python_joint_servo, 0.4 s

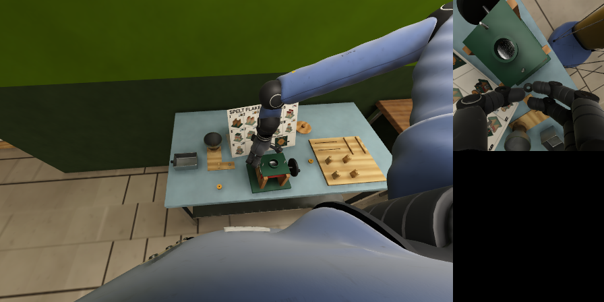R joints 95 49 -121 135 -68 -16 39, 492 -246 189, 0 0 -100, -67 74 0, 6, tips 0 -17 159, 15 15 161, -15 9 159. Torso joints 922. Base. Camera 125 -22 890, 53 -11 -84, -20 -98 0
arm.servo_j([1.665, 0.853, -2.109, 2.352, -1.184, -0.280, 0.689])
arm.gripper.move(0.006)
arm.move_thumb(0.000, -0.017, 0.159)
arm.move_index(0.015, 0.015, 0.161)
arm.move_middle(-0.015, 0.009, 0.159)
torso.move(0.922)
base.move(0.000, 0.000, 0.000)

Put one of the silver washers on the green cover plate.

arm.servo_j([1.652, 0.894, -2.122, 2.352, -1.179, -0.299, 0.646])
arm.gripper.move(0.000)
arm.move_thumb(0.000, -0.014, 0.158)
arm.move_index(0.015, 0.010, 0.158)
